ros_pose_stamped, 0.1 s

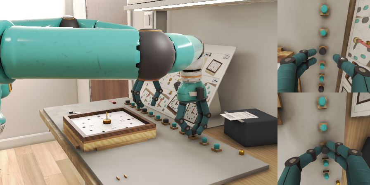R 637 -180 41, 7 0 -100, 100 -1 7, 11, tips 0 -14 145, 12 14 146, -12 14 146. L 646 110 55, -7 0 -100, 100 -1 -7, 38, tips 0 30 146, 12 -25 147, -12 -24 147. Base. Camera 121 -825 337, 46 86 -22, 88 -47 -1
right_pose: {position: {x: 0.6365, y: -0.1797, z: 0.0406}, orientation: {x: 0.709, y: 0.704, z: 0.026, w: 0.025}}
right_gripper: {position: 0.0106}
right_thumb: {thumb_x: 0.0000, thumb_y: -0.0137, thumb_z: 0.1448}
right_index: {index_x: 0.0115, index_y: 0.0142, index_z: 0.1461}
right_middle: {middle_x: -0.0115, middle_y: 0.0139, middle_z: 0.1457}
left_pose: {position: {x: 0.6462, y: 0.1104, z: 0.0547}, orientation: {x: -0.710, y: -0.703, z: 0.027, w: 0.026}}
left_gripper: {position: 0.0376}
left_thumb: {thumb_x: 0.0000, thumb_y: 0.0301, thumb_z: 0.1460}
left_index: {index_x: 0.0115, index_y: -0.0250, index_z: 0.1471}
left_middle: {middle_x: -0.0115, middle_y: -0.0243, middle_z: 0.1469}
base: {forward: 0.0000, left: 0.0000, turn_left: 0.000}

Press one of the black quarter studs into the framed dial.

right_pose: {position: {x: 0.6220, y: -0.1731, z: 0.0726}, orientation: {x: 0.709, y: 0.704, z: 0.027, w: 0.025}}
right_gripper: {position: 0.0000}
right_thumb: {thumb_x: 0.0000, thumb_y: -0.0088, thumb_z: 0.1429}
right_index: {index_x: 0.0115, index_y: 0.0105, index_z: 0.1449}
right_middle: {middle_x: -0.0115, middle_y: 0.0112, middle_z: 0.1448}
left_pose: {position: {x: 0.6462, y: 0.1101, z: 0.0546}, orientation: {x: -0.710, y: -0.703, z: 0.027, w: 0.026}}
left_gripper: {position: 0.0361}
left_thumb: {thumb_x: 0.0000, thumb_y: 0.0291, thumb_z: 0.1461}
left_index: {index_x: 0.0115, index_y: -0.0240, index_z: 0.1471}
left_middle: {middle_x: -0.0115, middle_y: -0.0234, middle_z: 0.1469}
base: {forward: 0.0000, left: 0.0001, turn_left: 0.000}
